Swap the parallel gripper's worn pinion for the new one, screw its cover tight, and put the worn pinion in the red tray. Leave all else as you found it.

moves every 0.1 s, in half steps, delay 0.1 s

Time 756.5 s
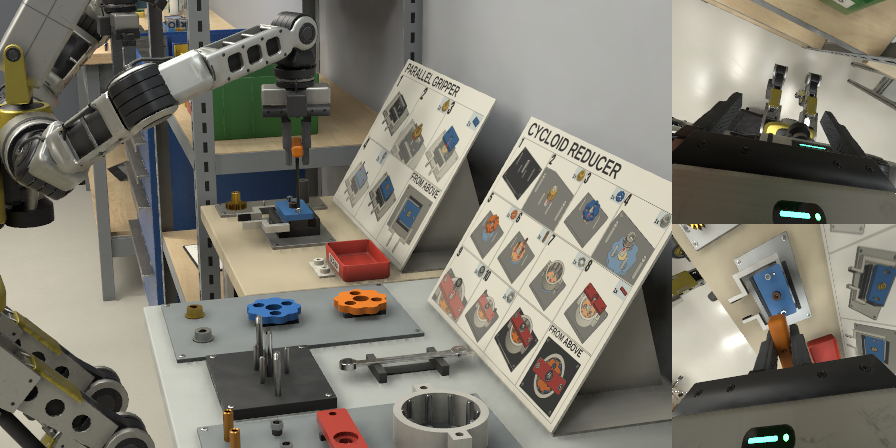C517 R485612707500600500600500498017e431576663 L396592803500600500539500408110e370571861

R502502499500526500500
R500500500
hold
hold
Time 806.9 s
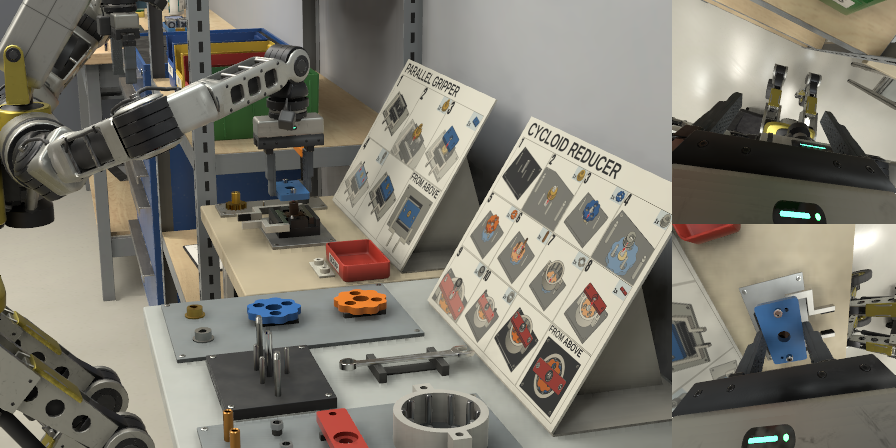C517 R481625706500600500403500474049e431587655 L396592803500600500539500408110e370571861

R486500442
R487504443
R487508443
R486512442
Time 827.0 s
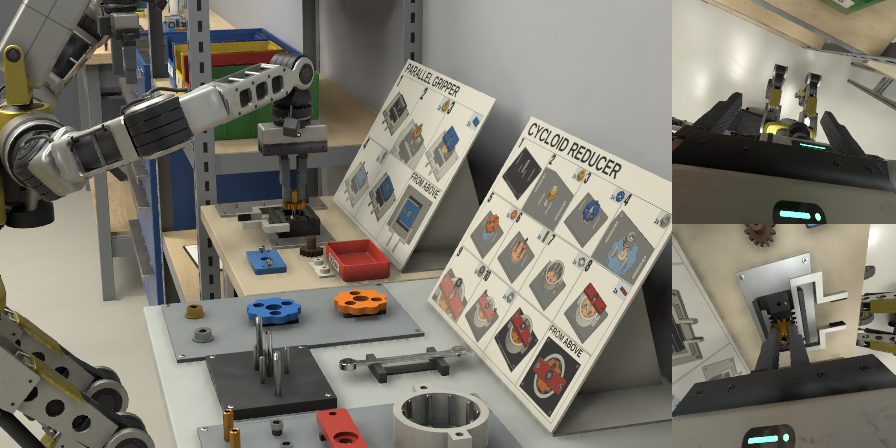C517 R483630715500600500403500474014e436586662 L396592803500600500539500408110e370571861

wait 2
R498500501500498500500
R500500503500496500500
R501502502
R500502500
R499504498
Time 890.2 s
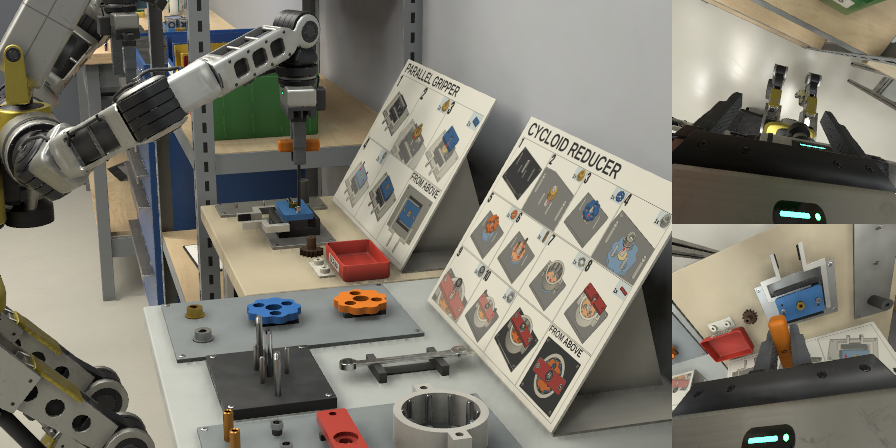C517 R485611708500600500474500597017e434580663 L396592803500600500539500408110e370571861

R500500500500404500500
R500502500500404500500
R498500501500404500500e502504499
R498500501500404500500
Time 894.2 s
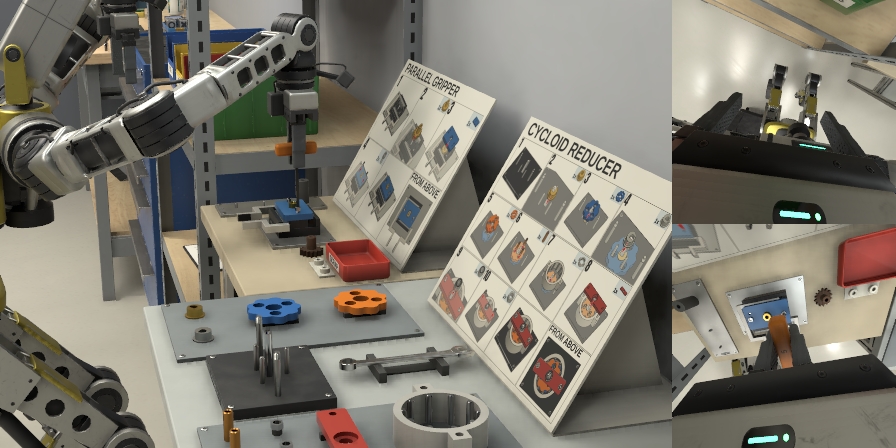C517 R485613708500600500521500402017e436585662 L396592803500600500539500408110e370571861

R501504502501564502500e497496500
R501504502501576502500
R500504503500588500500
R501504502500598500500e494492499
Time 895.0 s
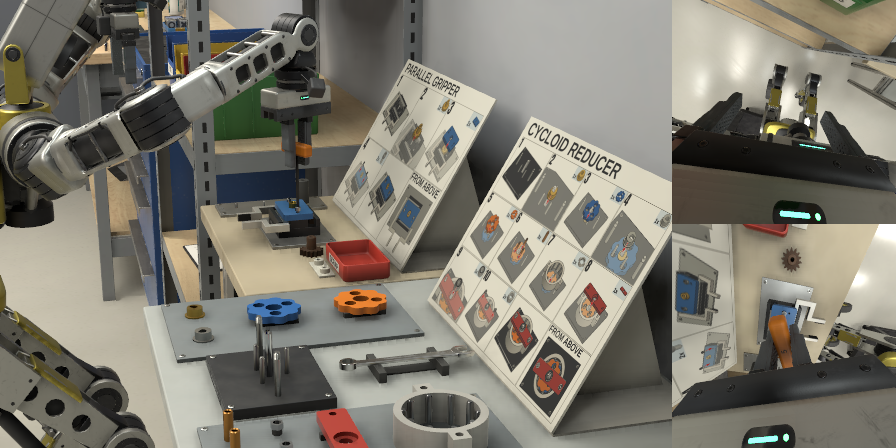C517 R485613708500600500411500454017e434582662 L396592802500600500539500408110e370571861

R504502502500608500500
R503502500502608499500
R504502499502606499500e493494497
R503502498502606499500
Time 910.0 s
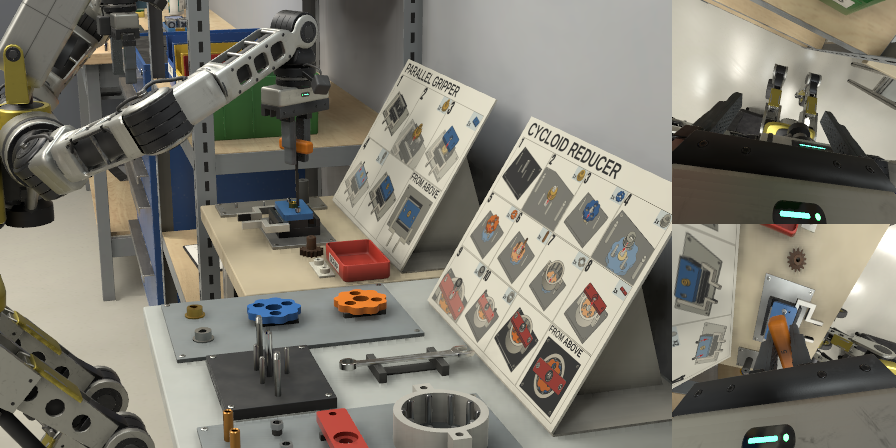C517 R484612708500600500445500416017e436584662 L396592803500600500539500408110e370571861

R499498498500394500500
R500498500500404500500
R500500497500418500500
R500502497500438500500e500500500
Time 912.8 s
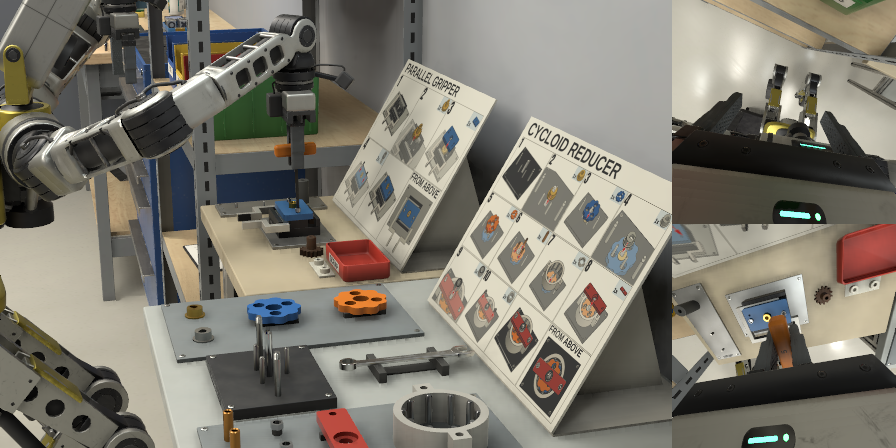C517 R484613707500600500513500401017e435585662 L396592803500600500539500408110e370571861

R500504500500584500500e493490497
R500504500498596501500
R500504500498600501500
R503504500498602501500
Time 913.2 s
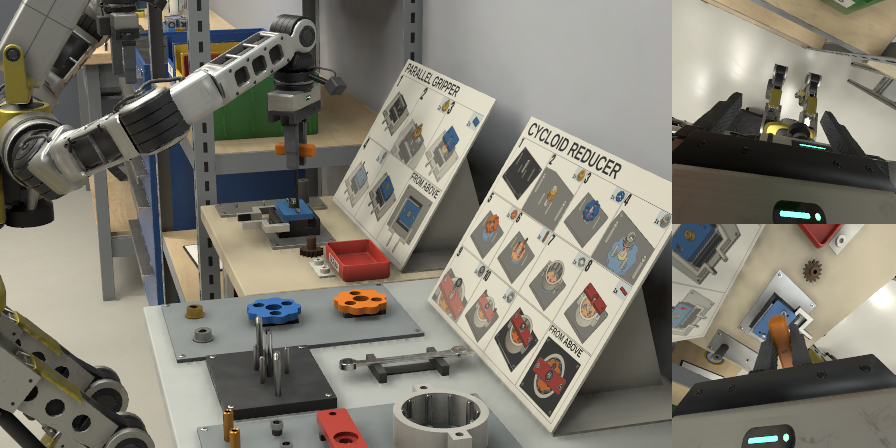C517 R484613708500600500446500416017e435584661 L396592803500600500539500408110e370571861

R503504500498602501500
R502504499500602500500e494490499
R500504497500602500500
R500504497500602500500
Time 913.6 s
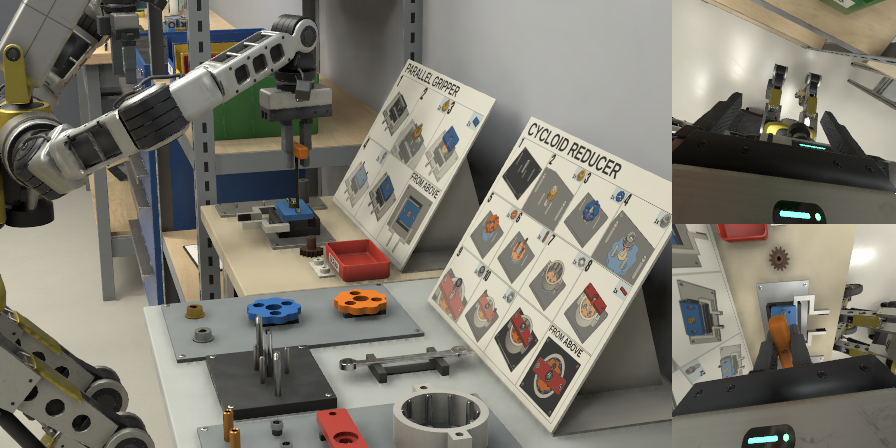C517 R485613708500600501403500477017e434582662 L396592803500600500539500408110e370571861

R502504499498602501500
R502504499498602501500e494490502
R500504497498602501500
R500504500497602500500
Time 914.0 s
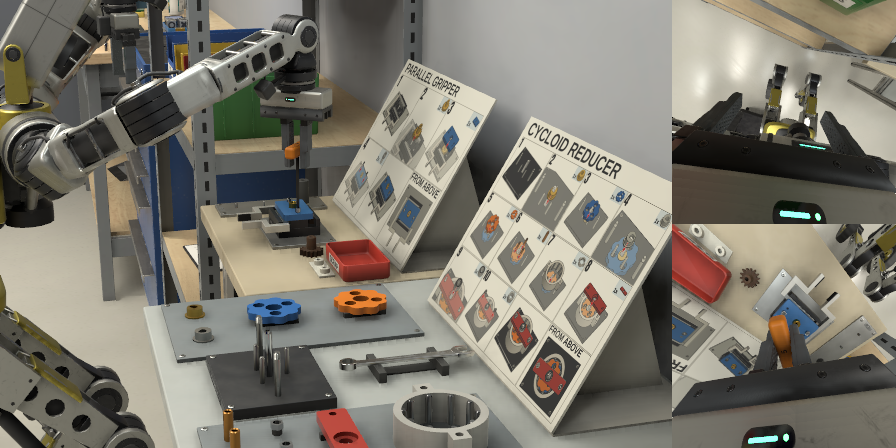C517 R485613708500600501410500544017e433581662 L396592803500600500539500408110e370571861

R500504497498602501500
R502504499498602501500e493490500
R500504497498602501500
R500504497498602501500
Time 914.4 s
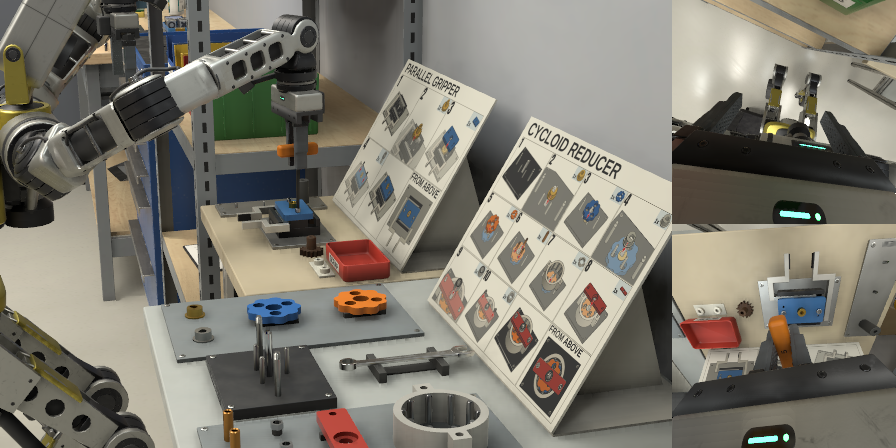C517 R485613707500600500476500597017e432579662 L396592803500600500539500408110e370571861

R498502497500602500500
R500502497498602501500e490488500
R499502498498600501500
R499504498498600501500
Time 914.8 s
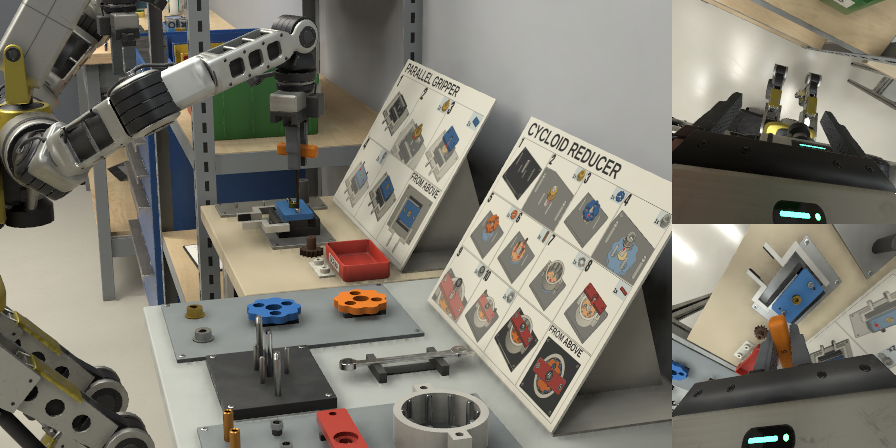C517 R485613707500600500551499586017e431577662 L396592803500600500539500408110e370571861

R500504500498600501500
R500504500498598501500e501500502
R499504498500590500500
R500504497501578502500
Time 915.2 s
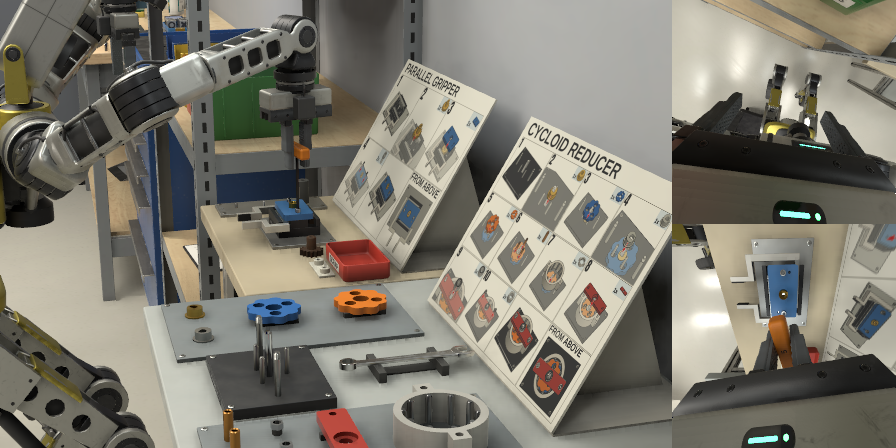C517 R485614707501600500595500530017e431576662 L396592803500600500539500408110e370571861

R500504497501562502500
R500504500498548501500
R500504500498532501500e504506499
R500504500498520501500
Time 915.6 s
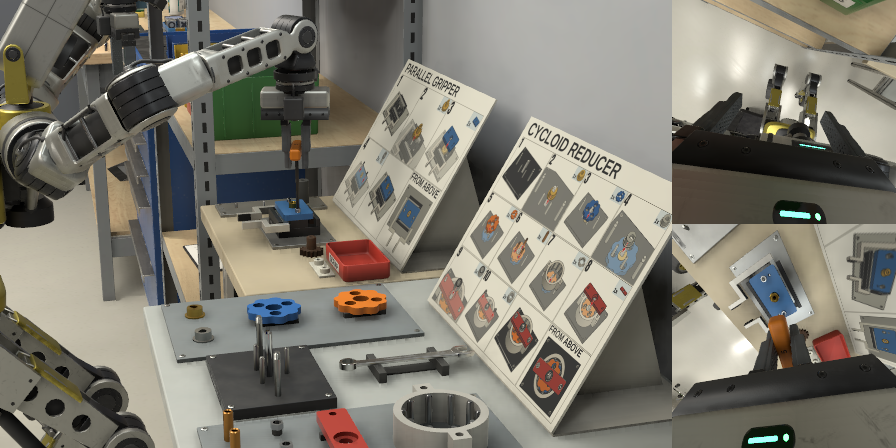C517 R485614707500600500600500494017e430576662 L396592803500600500539500408110e370571861

hold
R500504500500502500500
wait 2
R499500498
R499496498
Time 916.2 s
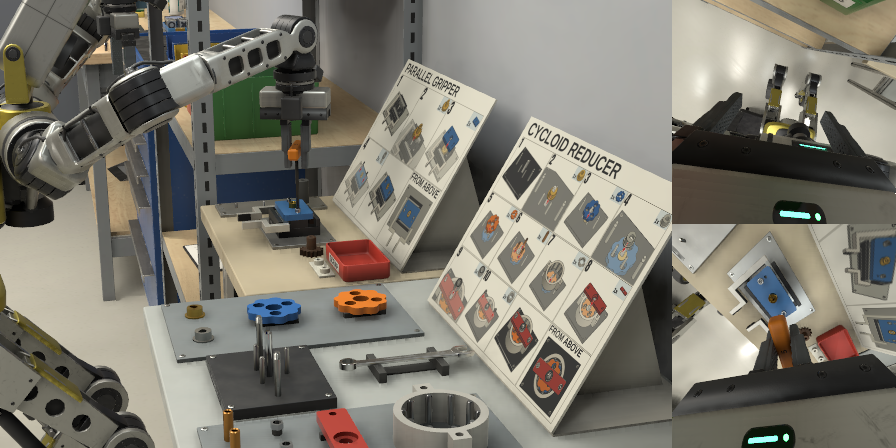C517 R485614707500600500599500488017e431576662 L396592803500600500539500408110e370571861

R499494498
R500490500
hold
R500496500500498500500
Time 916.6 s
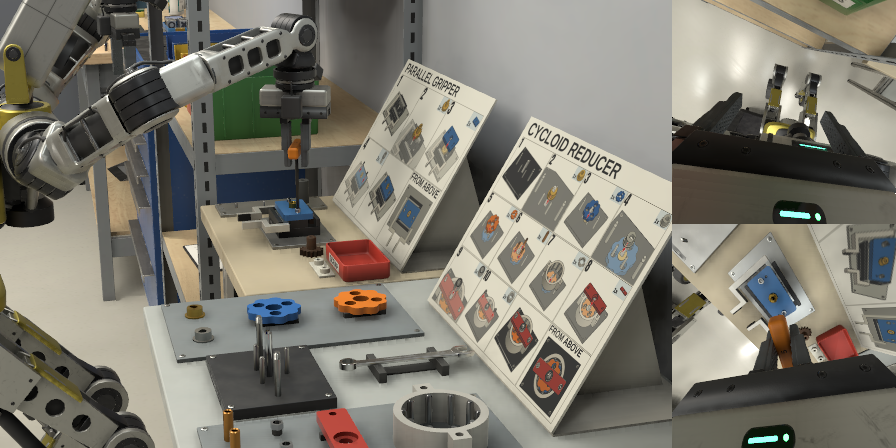C517 R484612707500600500599500488017e431576663 L396592803500600500539500408110e370571861

R500498500500492500500
R500500500500484500500
R500500500500460500500
R503500500500434500500
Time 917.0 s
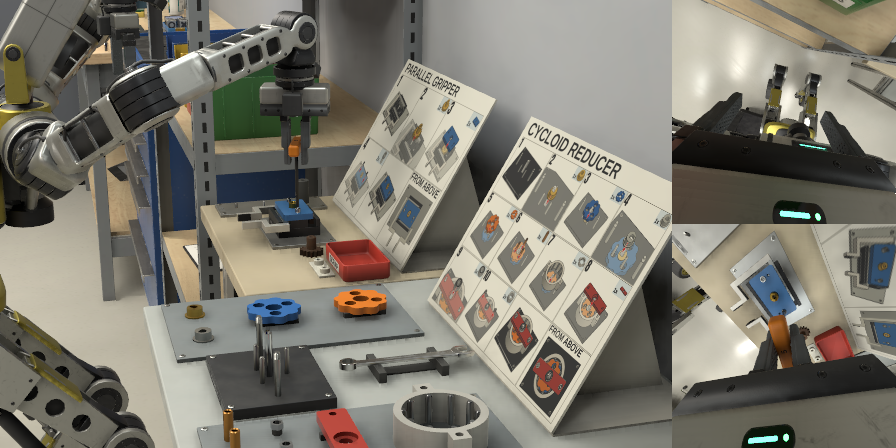C517 R484612707500600500600500499017e431576663 L396592803500600500539500408110e370571861

R503500500500414500500
R501500502500402500500
R501500502500396500500
R501500502500394500500
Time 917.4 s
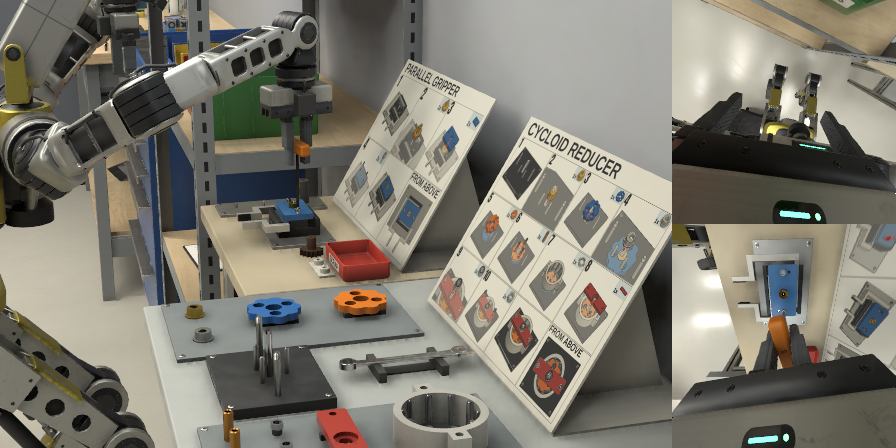C517 R485612707500600500579500562017e433579663 L396592803500600500539500408110e370571861

R501500502500394500500e503506500
R501500502500394500500
R501498502502392499500
R501500502500392500500e502506499
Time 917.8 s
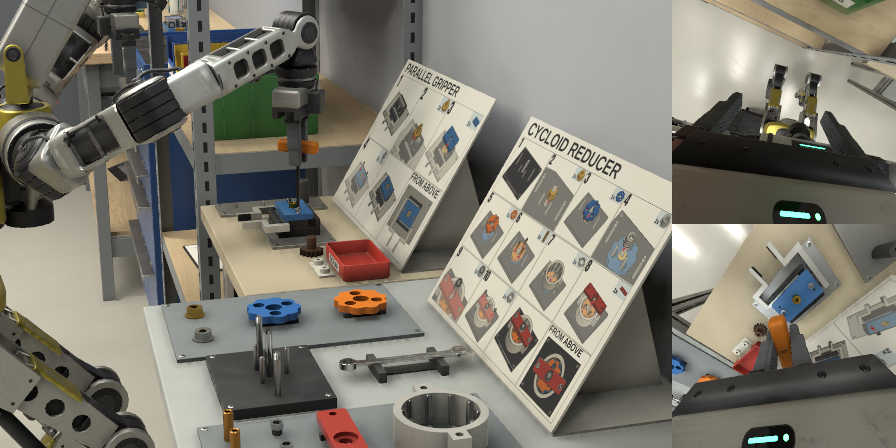C517 R485612708500600500509500600017e434581663 L396592803500600500539500408110e370571861

R500502500500394500500
R498500501500394500500
R498500501500394500500
R498500501500394500500e503504500
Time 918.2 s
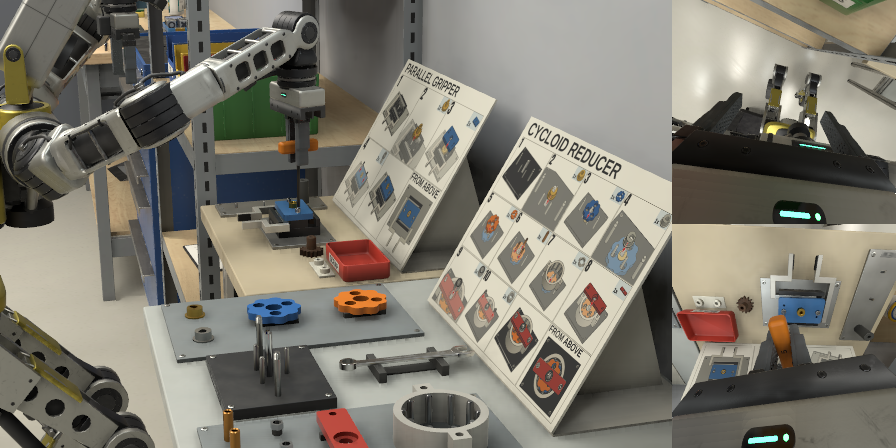C517 R485612708500600500433500575017e435583663 L396592803500600500539500408110e370571861

R498500501500394500500
R498500501500394500500
R500500500500394500500
R500500500500392500500e502504499
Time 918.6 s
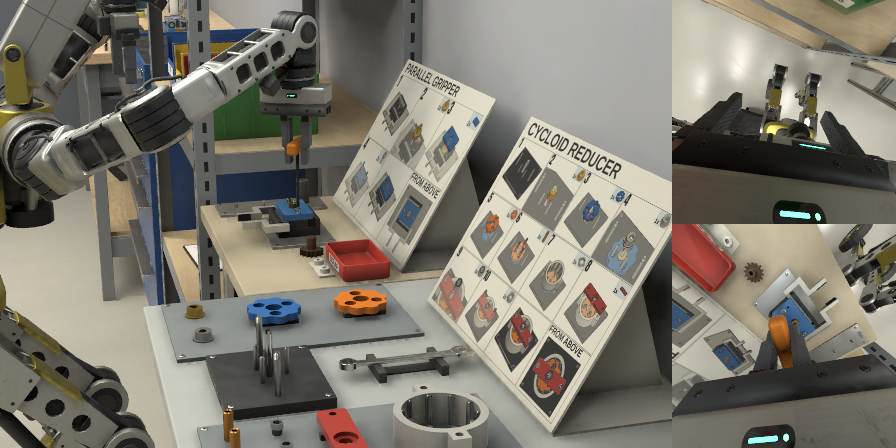C517 R485612708500600500400500503017e436584663 L396592803500600500539500408110e370571861

R497500500500394500500
R496498498500394500500e499500498
R498500497500394500500e494492499
R499500498500394500500
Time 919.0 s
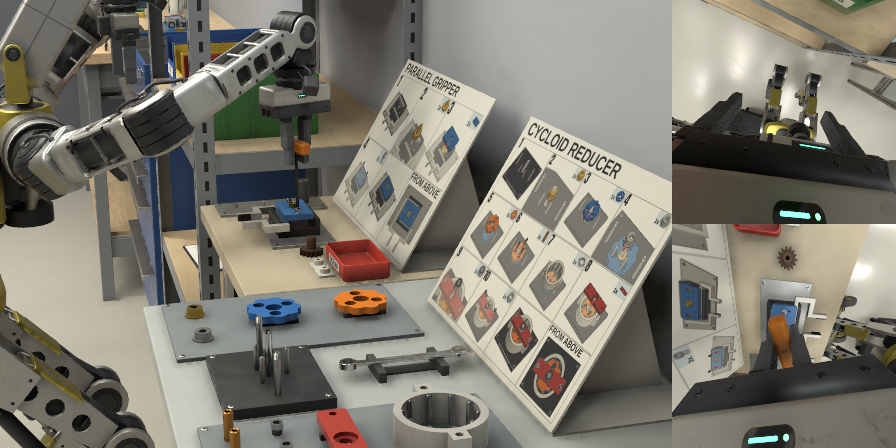C517 R484612708500600500430500429017e435584662 L396592803500600500539500408110e370571861

R500500500500394500500
R502502499500394500500e503504500
R500500500498404501500
R499498498500418500500
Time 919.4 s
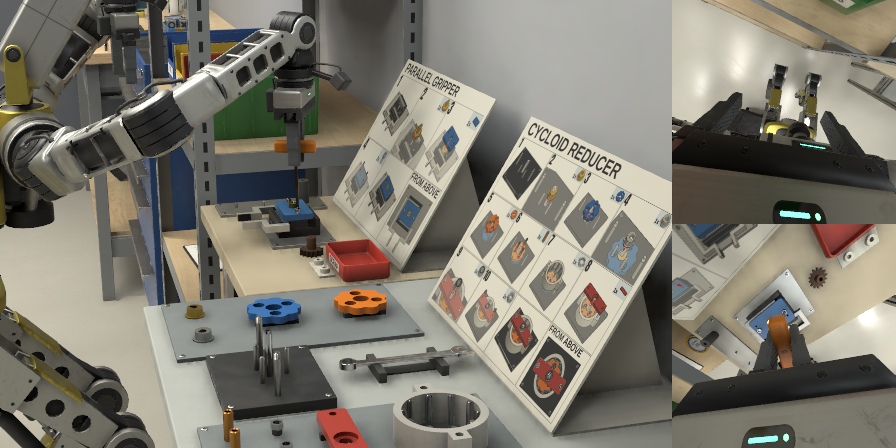C517 R484612708500600500502500400017e436585662 L396592803500600500539500408110e370571861

R500502500500438500500
R500502500500460500500
R502502499500480500500
R502502499500492500500
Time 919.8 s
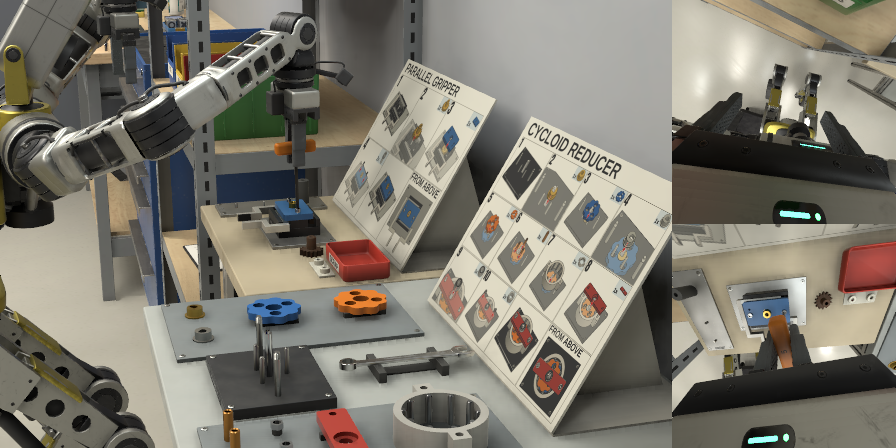C517 R484612708500600500542500409017e436586662 L396592803500600500539500408110e370571861

hold
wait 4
R500500500
R500502500
R500504500
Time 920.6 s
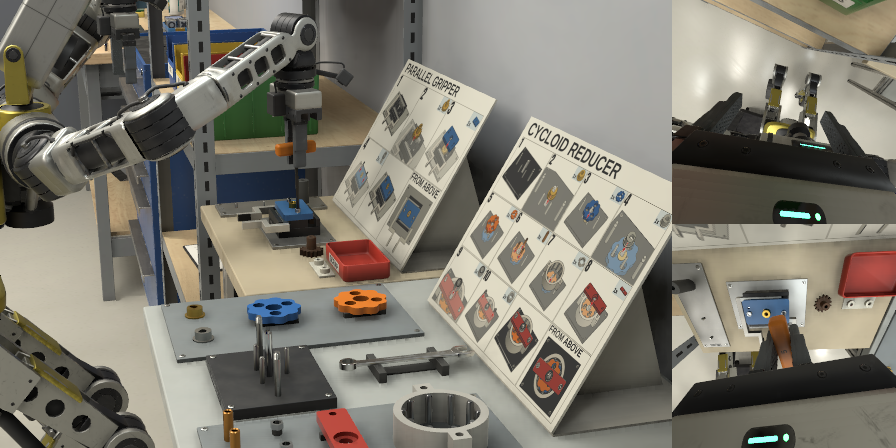C517 R484613707500600500544500410017e436586662 L396592803500600500539500408110e370571861

R500504500
R500504500
R500504500
hold
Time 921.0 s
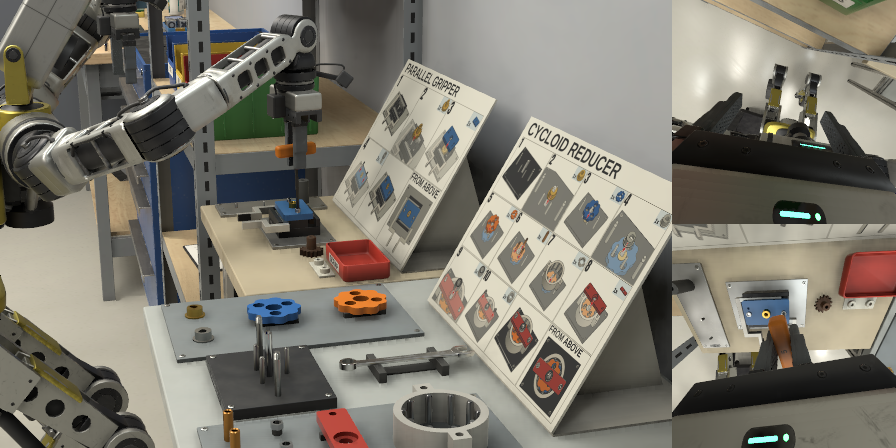C517 R484614707500600500544500410017e436587662 L396592803500600500539500408110e370571861

R500504500
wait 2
R500504500500506500500
R502504499500514500500
R502504499500528500500
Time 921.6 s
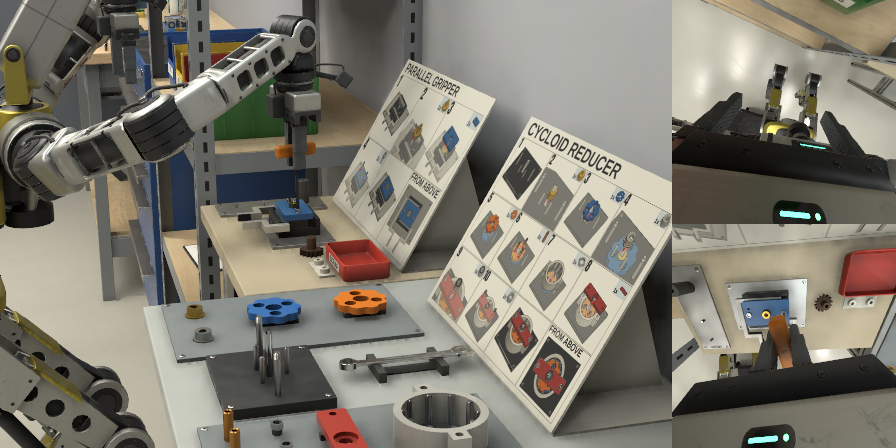C517 R484614707500600500541500409017e436587662 L396592803500600500539500408110e370571861

R503504500500542500500e497492500
R503504500500558500500
R503504500500572500500
R501504502500584500500
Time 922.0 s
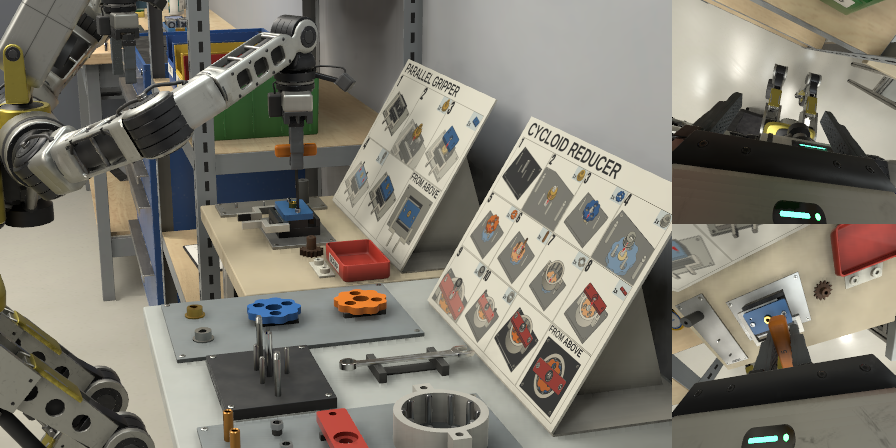C517 R485614708500600500498500400017e436585662 L396592803500600500539500408110e370571861

R501504502499594498500
R501504502499600498500e494492499
R500504500502602499500
R502504499502602499500
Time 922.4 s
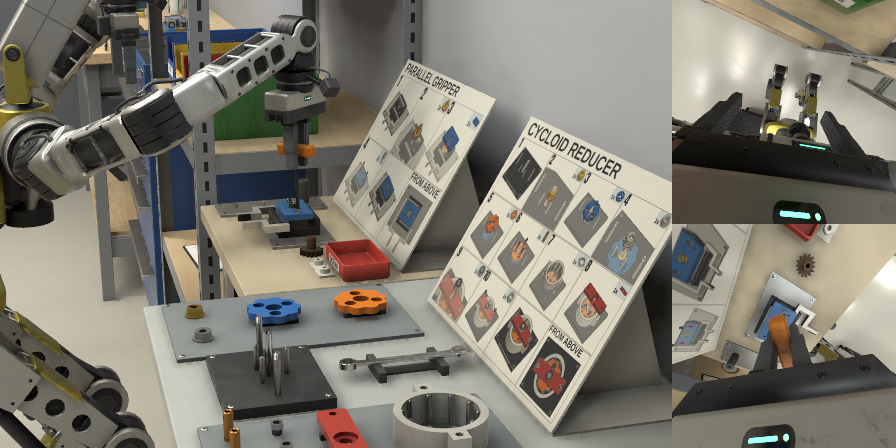C517 R485614708500600500431500428017e435584662 L396592803500600500539500408110e370571861

R503504500500602500500
R501504502500602500500e496490501
R501504502500602500500
R503504500500602500500
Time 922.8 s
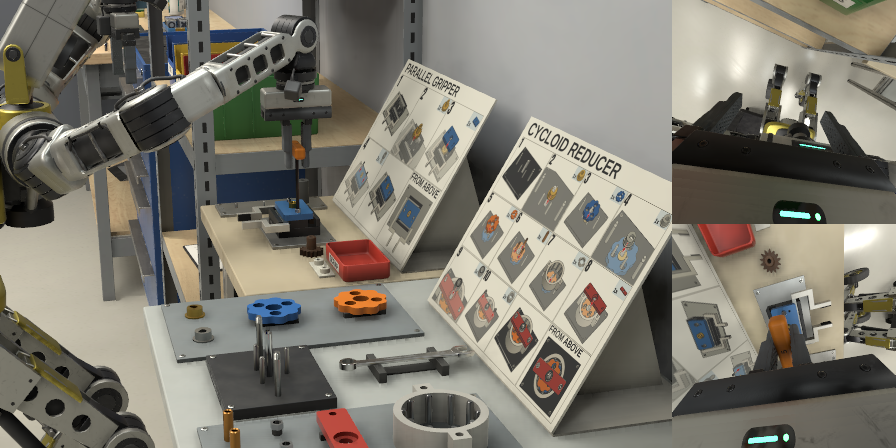C517 R485614708500600500400500497017e435583662 L396592803500600500539500408110e370571861

R502504499500602500500
R500504497502602499500e493492497
R500504497502602499500
R500504500500602500500
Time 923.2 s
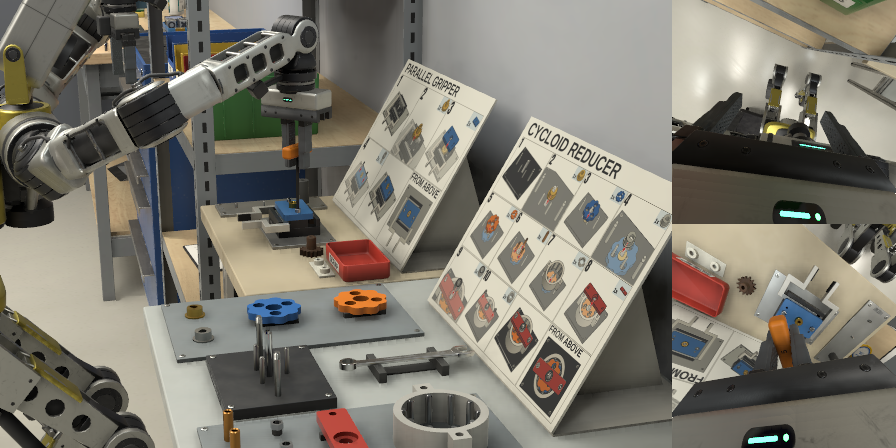C517 R485614708500600501426500568017e433581662 L396592803500600500539500408110e370571861

R500504500498602501500
R500502500498602501500e494488502
R500502500500602500500
R500502500500602500500
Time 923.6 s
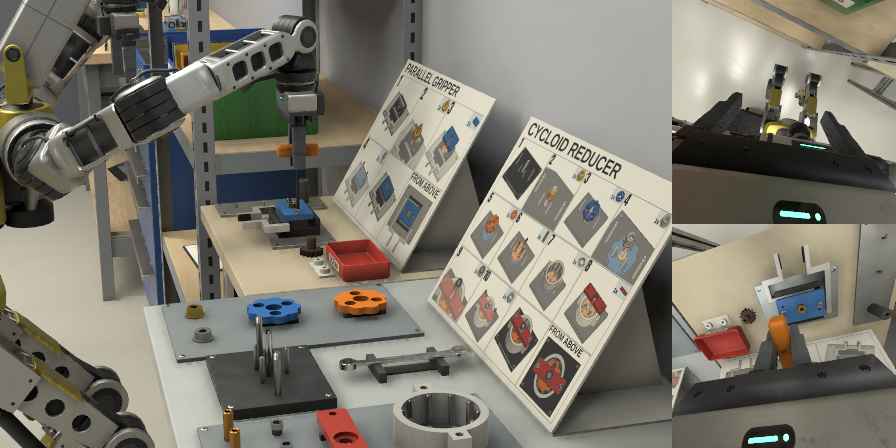C517 R485614708500600500486500599017e433580662 L396592803500600500539500408110e370571861

R500502500500600500500
R500502497501600502500e493490500
R500502500500602500500
R500502500500602500500
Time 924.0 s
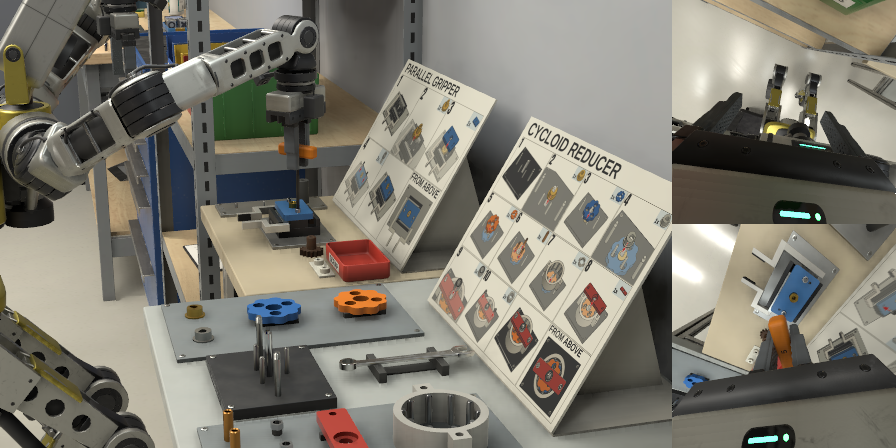C517 R485614707500600500559500581017e432578662 L396592803500600500539500408110e370571861

R500502500500598500500
R500502500500588500500
R500502500500576500500
R500502500500562500500
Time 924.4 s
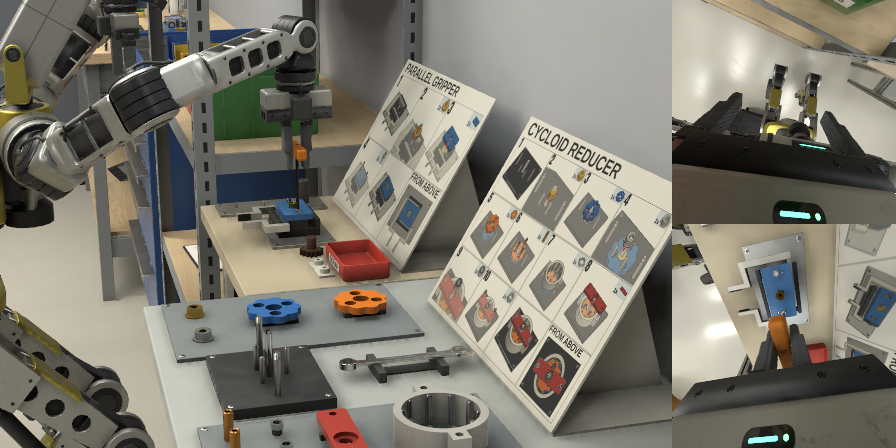C517 R485614707500600500599500516017e431576663 L396592803500600500539500408110e370571861

R501502502500548500500
R501502502500532500500
R500502500502520499500
hold
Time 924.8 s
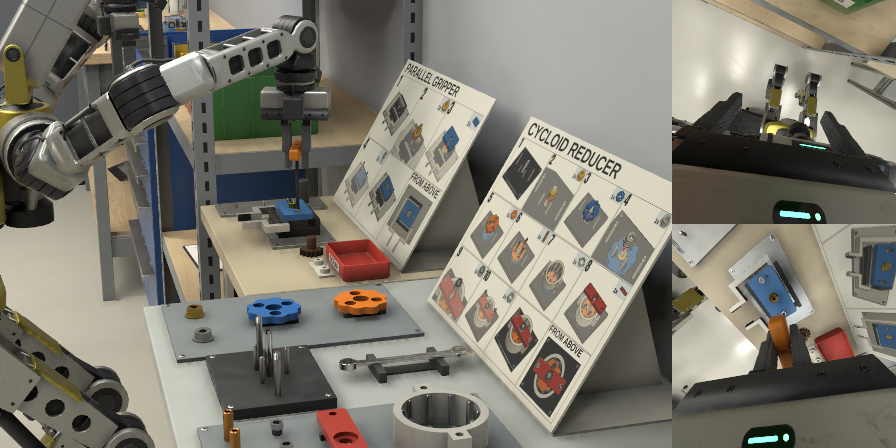C517 R485614707500600500599500489017e431576663 L396592803500600500539500408110e370571861

hold
hold
R501500502500500500500
R501496502
R500494500
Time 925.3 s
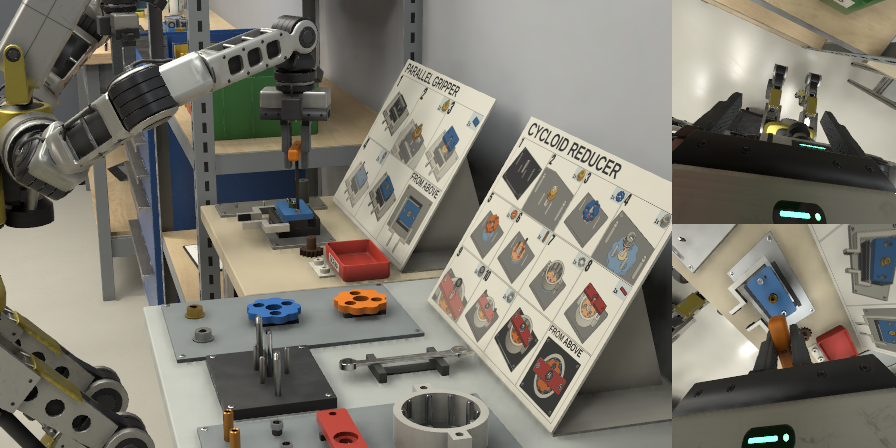C517 R485614707500600500599500488017e431575663 L396592803500600500539500408110e370571861

R500492500
R500492500
R500496500500498500500
R499498498500492500500
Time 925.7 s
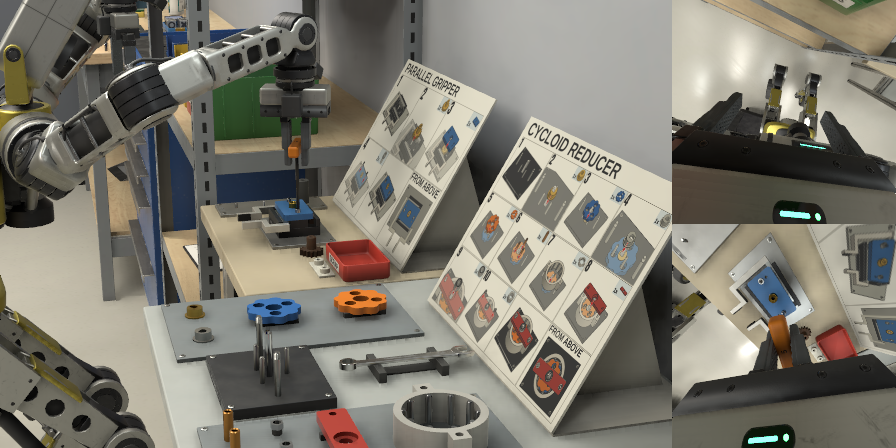C517 R485612707500600500599500489017e430575663 L396592803500600500539500408110e370571861

R499498498500484500500
R500500500500460500500
R502500499500434500500
R503500500500414500500
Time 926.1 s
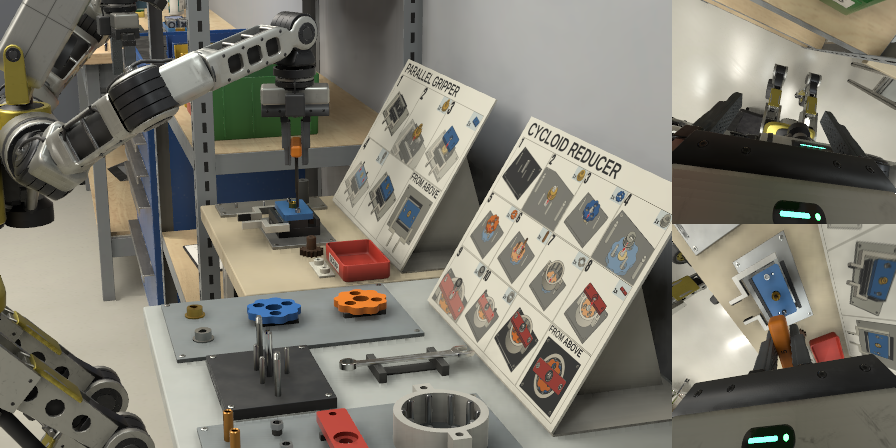C517 R485612707500600500598500519017e431576663 L396592803500600500539500408110e370571861

R503500500500402500500
R502500499500396500500
R501500502500394500500
R501500502500394500500
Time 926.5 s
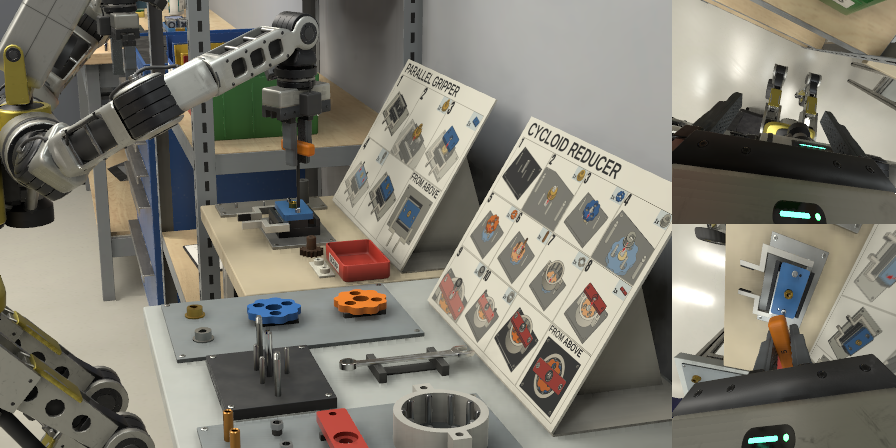C517 R485612707500600500556500583017e433579663 L396592802500600500539500408110e370571861

R502500499500394500500e503504500
R501500502500394500500
R501500504500392500500
R500502503500392500500
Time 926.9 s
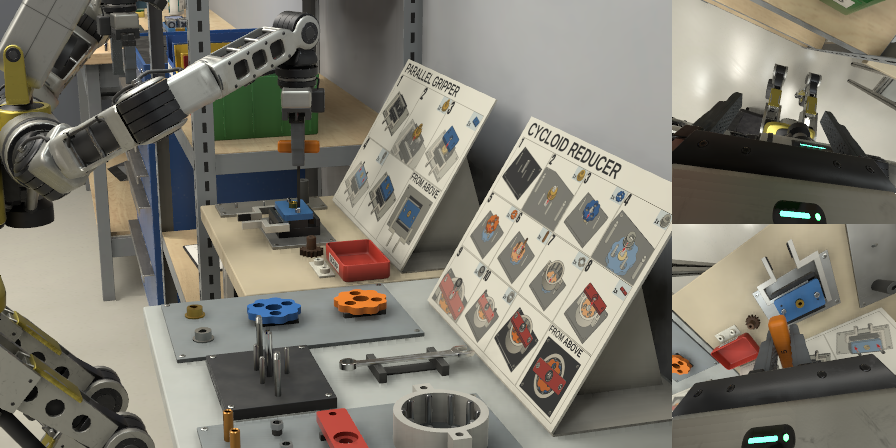C517 R485612708500600500478500598017e434581663 L396592803500600500539500408110e370571861

R498500501500394500500e500506497
R498500501500394500500
R500498503500394500500
R498500501500394500500
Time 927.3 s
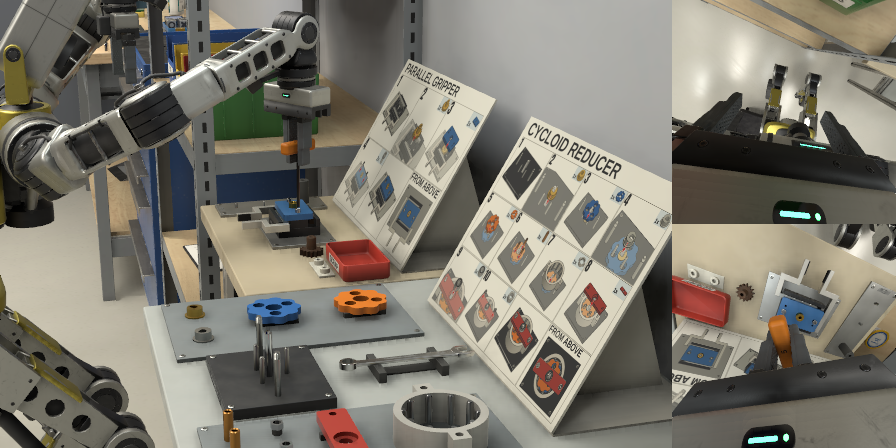C517 R485612708500600500420500559017e435582663 L396592803500600500539500408110e370571861

R498500501500394500500e500504497
R498500501500394500500
R498498501500394500500
R499500498500392500500
